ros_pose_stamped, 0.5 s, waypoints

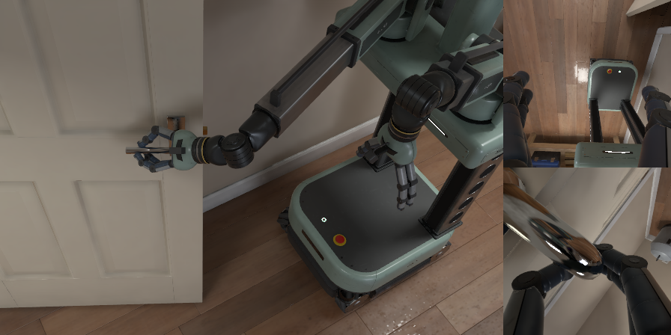R 848 -99 1020, 60 -69 -40, 36 68 -64, 3, tips 0 -13 144, 12 0 144, -12 13 147. L 465 275 1117, 0 0 -100, 0 -100 0, 126, tips 0 75 145, 12 -74 147, -12 -74 147. Camera 1131 699 2091, -36 -48 -80, -85 52 7
right_pose: {position: {x: 0.8481, y: -0.0995, z: 1.0204}, orientation: {x: 0.037, y: 0.836, z: -0.397, w: 0.378}}
right_gripper: {position: 0.0026}
right_thumb: {thumb_x: 0.0000, thumb_y: -0.0130, thumb_z: 0.1439}
right_index: {index_x: 0.0115, index_y: 0.0002, index_z: 0.1442}
right_middle: {middle_x: -0.0115, middle_y: 0.0131, middle_z: 0.1466}
left_pose: {position: {x: 0.4647, y: 0.2745, z: 1.1168}, orientation: {x: -1.000, y: 0.000, z: -0.001, w: 0.001}}
left_gripper: {position: 0.1261}
left_thumb: {thumb_x: 0.0000, thumb_y: 0.0751, thumb_z: 0.1454}
left_index: {index_x: 0.0115, index_y: -0.0741, index_z: 0.1465}
left_middle: {middle_x: -0.0115, middle_y: -0.0741, middle_z: 0.1465}

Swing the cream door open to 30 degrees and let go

right_pose: {position: {x: 0.8282, y: -0.0614, z: 1.0359}, orientation: {x: 0.040, y: 0.836, z: -0.397, w: 0.378}}
right_gripper: {position: 0.0695}
right_thumb: {thumb_x: 0.0000, thumb_y: -0.0469, thumb_z: 0.1453}
right_index: {index_x: 0.0115, index_y: 0.0473, index_z: 0.1448}
right_middle: {middle_x: -0.0115, middle_y: 0.0434, middle_z: 0.1467}
left_pose: {position: {x: 0.4650, y: 0.2744, z: 1.1167}, orientation: {x: -1.000, y: 0.000, z: -0.001, w: 0.001}}
